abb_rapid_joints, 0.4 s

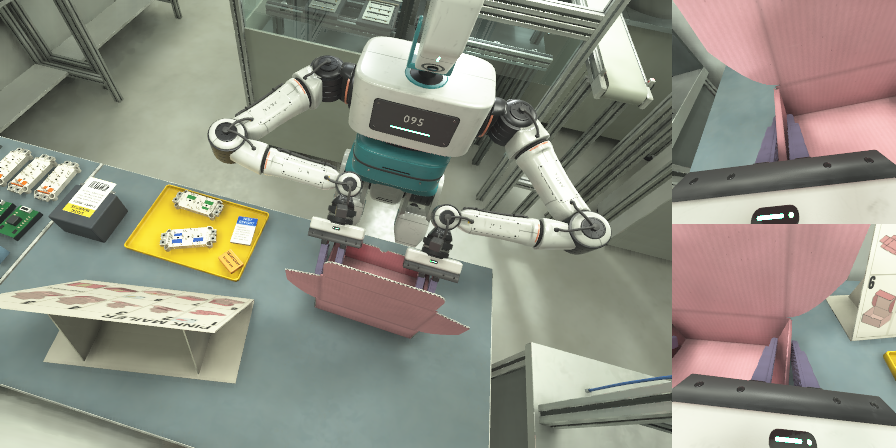R joints 82 36 -100 128 21 -87 104, 519 -100 901, 82 3 -57, -3 -100 -10, 25. L joints 76 41 -97 128 18 -85 89, 526 134 884, 81 0 -58, -5 -100 -7, 12. Torso joints 308. Base. Camera 837 -46 1701, -53 -8 -84, -27 96 8
T_ROB_R: MoveAbsJ [81.9,35.8,-99.9,128.1,20.7,-87.0,103.5], vmax, fine, tool0;
T_ROB_R: g_MoveTo 24.8;
T_ROB_L: MoveAbsJ [76.4,41.0,-96.8,127.7,17.8,-85.4,88.8], vmax, fine, tool0;
T_ROB_L: g_MoveTo 12.4;
Set_torso [307.6];
Set_base [0.0,0.0,0.0];

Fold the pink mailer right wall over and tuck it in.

T_ROB_R: MoveAbsJ [84.3,30.7,-104.0,125.3,21.7,-93.4,99.2], vmax, fine, tool0;
T_ROB_R: g_MoveTo 16.2;
T_ROB_L: MoveAbsJ [74.4,39.4,-99.4,126.1,11.9,-86.7,90.9], vmax, fine, tool0;
T_ROB_L: g_MoveTo 10.0;
Set_torso [306.0];
Set_base [0.0,0.1,0.0];
